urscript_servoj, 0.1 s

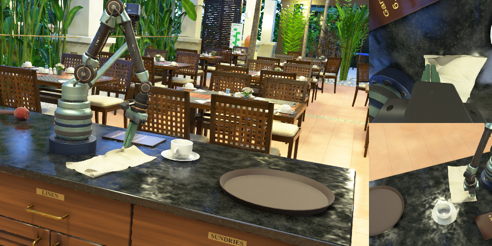R joints -24 17 143 35 -47, 187 82 35, -23 -10 -97, 92 -35 -18, 2. Camera 968 -1354 492, -35 91 -21, 92 37 8
servoj([-0.4120, 0.2909, 2.4982, 0.6095, -0.8118])
rq_move(248)

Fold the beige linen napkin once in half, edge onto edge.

servoj([-0.4402, 0.3326, 2.4970, 0.5867, -0.8192])
rq_move(236)
